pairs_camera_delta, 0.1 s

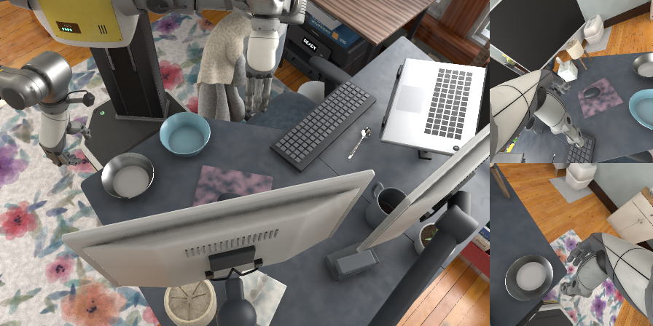R -416 -38 1017, 16 23 96, -47 87 -13, 47, tips 13 19 134, 25 82 136, 6 81 135, -11 82 131. L 21 -188 1000, -4 48 88, 5 -88 48, 104, tips 9 10 133, 25 -112 135, 6 -113 135, -11 -113 131. Camera 1095, 3 -48 -88

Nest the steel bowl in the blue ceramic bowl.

R: position x=+5 y=+48 z=+37 rotation rx=+4.3 ry=+6.4 rz=+5.8 grip=-12 thumb thumb_x=+1 thumb_y=+8 thumb_z=+0 index index_x=+0 index_y=-5 index_z=+0 middle middle_x=+0 middle_y=-5 middle_z=+0 ring ring_x=+0 ring_y=-5 ring_z=+0 | L: position x=+0 y=+0 z=+0
